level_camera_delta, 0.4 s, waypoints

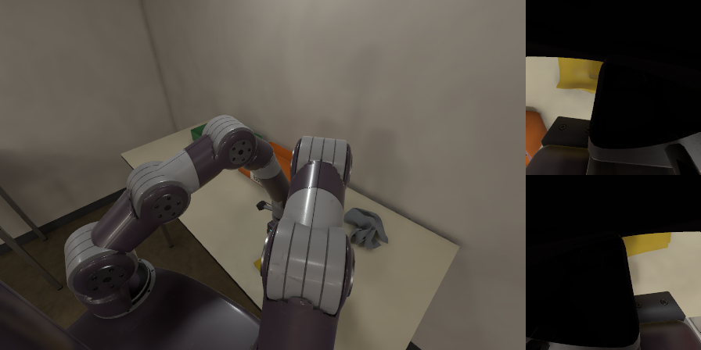R 115 710 433, 0 100 0, 76 0 64, 3. L 48 708 513, 0 100 0, -77 0 -64, 3. Base. Camera 760, -2 62 78, 100 3 0

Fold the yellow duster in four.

R500457500500500500503 L501460499500500500497
